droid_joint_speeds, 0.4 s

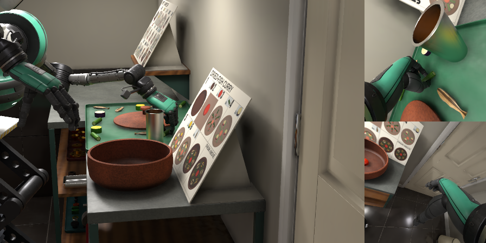R joints 73 128 -52 136 103 -55 17, 340 -400 247, 1 0 -100, 100 0 1, 96, tips 15 -12 123, 21 106 124, 4 106 125, -13 107 122, -28 104 102. L joints 15 55 -12 113 41 -64 2, 511 327 20, 9 22 -97, -93 36 -1, 2, tips 15 -35 124, 16 -61 126, 7 -44 72, -10 -40 64, -21 -39 58. Torso joints 240. Base. Camera 736 -1566 582, -9 96 -27, 100 9 0

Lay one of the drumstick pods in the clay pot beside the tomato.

[0.00, 0.00, -0.01, 0.00, 0.00, 0.00, -0.01, 0.00, 0.000, 0.000, 0.000, 0.000, 0.000, 0.000, 0.000, 0.000, 0.000, 0.000, 0.000, 0.000, 0.000, 0.000, 0.000, 0.14, 0.07, 0.07, 0.10, 0.16, -0.20, 0.00, 1.00, -0.004, 0.014, 0.004, -0.004, -0.012, 0.006, 0.000, -0.001, -0.009, 0.000, 0.000, -0.009, 0.001, 0.000, -0.005, 0.000, 0.000, 0.000, 0.000]
